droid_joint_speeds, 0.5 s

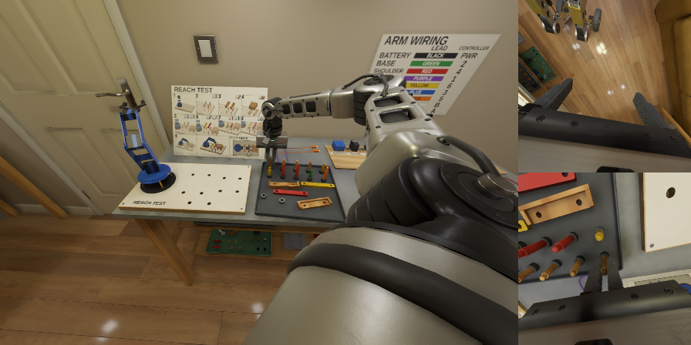R joints 103 72 -122 76 -81 72 -127, 436 -513 48, 0 0 -100, 78 62 0, 10. L joints 20 113 20 124 -46 109 -139, 236 327 343, 0 0 -100, 0 100 0, 110. Torso joints 372. Base. Head -48 40. Camera 97 -64 455, 51 -57 -64, -75 -67 0

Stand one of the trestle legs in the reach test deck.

[0.19, -0.10, -0.02, 0.31, -0.03, 0.12, 0.40, 1.00, 0.00, 0.00, 0.00, 0.00, 0.00, 0.00, 0.00, 0.00, 0.001, 0.000, 0.000, 0.000, 0.00, 0.00]
